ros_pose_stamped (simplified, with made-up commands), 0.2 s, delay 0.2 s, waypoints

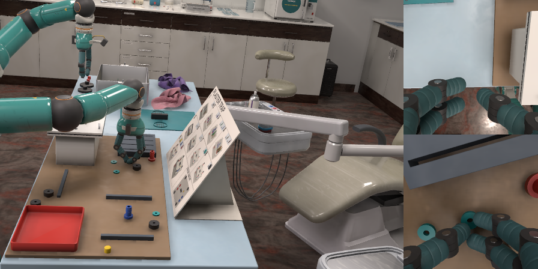R 573 53 29, 0 0 -100, 98 -21 0, 0, tips 0 -9 144, 12 11 147, -12 3 144. L 392 353 227, 0 0 -100, -7 -100 0, 11, tips 0 15 146, 12 -13 146, -12 -13 147. Base. Camera 571 -1431 720, 14 92 -37, 99 -11 10
right_pose: {position: {x: 0.5726, y: 0.0533, z: 0.0292}, orientation: {x: 0.777, y: 0.630, z: 0.001, w: 0.001}}
right_gripper: {position: 0.0000}
right_thumb: {thumb_x: 0.0000, thumb_y: -0.0091, thumb_z: 0.1443}
right_index: {index_x: 0.0115, index_y: 0.0108, index_z: 0.1468}
right_middle: {middle_x: -0.0115, middle_y: 0.0028, middle_z: 0.1439}
left_pose: {position: {x: 0.3922, y: 0.3527, z: 0.2270}, orientation: {x: 0.999, y: -0.036, z: -0.001, w: 0.001}}
left_gripper: {position: 0.0108}
left_thumb: {thumb_x: 0.0000, thumb_y: 0.0147, thumb_z: 0.1456}
left_index: {index_x: 0.0115, index_y: -0.0131, index_z: 0.1464}
left_middle: {middle_x: -0.0115, middle_y: -0.0134, middle_z: 0.1467}
base: {forward: 0.0000, left: 0.0000, turn_left: 0.000}

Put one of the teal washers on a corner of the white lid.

right_pose: {position: {x: 0.5737, y: 0.0539, z: 0.0548}, orientation: {x: 0.777, y: 0.629, z: 0.000, w: 0.001}}
right_gripper: {position: 0.0245}
right_thumb: {thumb_x: 0.0000, thumb_y: -0.0215, thumb_z: 0.1454}
right_index: {index_x: 0.0115, index_y: 0.0205, index_z: 0.1464}
right_middle: {middle_x: -0.0115, middle_y: 0.0201, middle_z: 0.1461}
left_pose: {position: {x: 0.3928, y: 0.3528, z: 0.2274}, orientation: {x: 0.999, y: -0.036, z: -0.005, w: 0.000}}
left_gripper: {position: 0.0115}
left_thumb: {thumb_x: 0.0000, thumb_y: 0.0148, thumb_z: 0.1456}
left_index: {index_x: 0.0115, index_y: -0.0134, index_z: 0.1465}
left_middle: {middle_x: -0.0115, middle_y: -0.0133, middle_z: 0.1468}
base: {forward: 0.0004, left: 0.0006, turn_left: -0.001}
